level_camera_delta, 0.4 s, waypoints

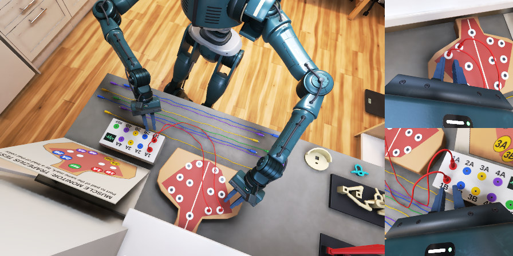R -126 754 323, 13 79 -60, -97 -2 -24, 19. L 186 744 31, -43 78 -44, -70 2 72, 19. Base. Camera 1632, 6 92 40, 100 -6 0

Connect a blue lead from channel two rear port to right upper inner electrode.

R465478576532479529500 L566442576510523457500
